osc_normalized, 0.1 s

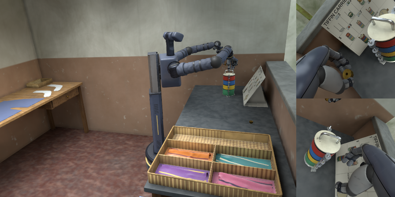R 589 -17 1076, 0 0 -100, 68 73 0, 47, tips 15 16 124, 24 78 125, 6 78 125, -10 40 66, -22 39 59. L 640 306 1054, -1 0 -100, -76 64 0, 17, tips 16 -29 124, 23 -60 125, 6 -62 125, -10 -43 56, -22 -42 51. Base. Camera -106 -2141 1630, -4 94 -34, 100 1 -8

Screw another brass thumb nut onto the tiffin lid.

[-0.015, -0.104, -0.036, 0.002, -0.004, -0.064, 0.01, 0.000, 0.000, 0.000, 0.000, 0.000, 0.000, 0.000, 0.000, 0.000, 0.000, 0.000, 0.000, 0.000, 0.000, 0.000, 0.000, 0.000, 0.000, 0.000, 0.000, 0.000, 0.95, 0.000, 0.000, 0.000, 0.000, 0.000, 0.000, 0.000, 0.000, 0.000, 0.000, 0.000, 0.000, 0.000, 0.000, 0.000, 0.000, 0.000, 0.000]
